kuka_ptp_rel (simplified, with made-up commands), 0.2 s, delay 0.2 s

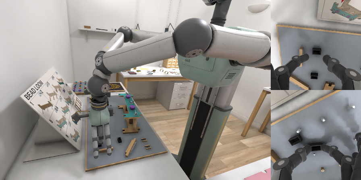R joints 99 30 -126 85 -59 10 -98, 579 -226 29, -1 0 -100, -45 -89 0, 19, tips 0 -19 145, 23 87 141, 0 18 146, -23 87 140. L joints 97 -3 -127 56 -61 25 -121, 637 23 57, 0 0 -100, -9 -100 0, 29, tips 0 24 145, 23 -102 130, 0 -23 147, -23 -102 129. Torso joints 754. Camera 720 466 456, -43 -82 -37, -90 43 9

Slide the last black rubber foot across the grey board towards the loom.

R: PTP_REL {A1 0.36, A2 -1.11, A3 -0.66, A4 0.05, A5 0.64, A6 0.43, A7 -4.72}
R: GRIP(4.8)
R: SET_thumb({thumb_x 0.0, thumb_y -2.0, thumb_z 0.1})
R: SET_index({index_x 0.0, index_y 4.9, index_z -2.7})
R: SET_middle({middle_x 0.0, middle_y 4.1, middle_z 1.3})
R: SET_ring({ring_x 0.0, ring_y 5.3, ring_z -3.1})
L: GRIP(29.6)
